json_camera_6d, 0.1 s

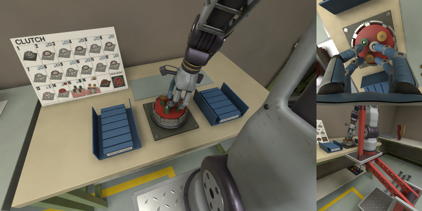R 64 -19 534, -22 64 74, -2 -76 65, 25, tips 18 -21 147, 18 20 146, -18 21 146, -18 -21 147. Base. Head -19 49. Camera 1374, 0 -65 -76
{"arm": {"position": [0.064, -0.019, 0.534], "rotation": [-0.975, -0.133, -0.179, -0.016, -0.758, 0.652], "gripper": 0.025, "thumb": [0.018, -0.021, 0.147], "index": [0.018, 0.020, 0.146], "middle": [-0.018, 0.021, 0.146], "ring": [-0.018, -0.021, 0.147]}, "base": [0.000, 0.000, 0.000], "head": [-0.331, 0.857]}

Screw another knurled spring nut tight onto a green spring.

{"arm": {"position": [0.067, -0.012, 0.528], "rotation": [-0.822, 0.250, -0.511, -0.536, -0.641, 0.550], "gripper": 0.025, "thumb": [0.018, -0.020, 0.146], "index": [0.018, 0.020, 0.147], "middle": [-0.018, 0.021, 0.146], "ring": [-0.018, -0.020, 0.147]}, "base": [0.000, 0.000, 0.000], "head": [-0.331, 0.857]}
